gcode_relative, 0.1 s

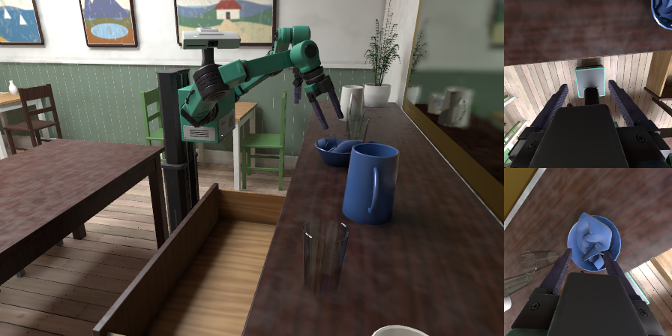R 558 -240 1145, 44 5 -90, -63 -70 -35, 61. L 419 -4 1170, 0 0 -100, 0 -100 0, 80. Camera 549 -1329 1401, -21 90 -37, 97 23 0

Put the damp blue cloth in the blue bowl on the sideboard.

T1 G91 G1 X-5.8 Y0.7 Z16.5 A0.4 B-1.1 C0.0 S80.0
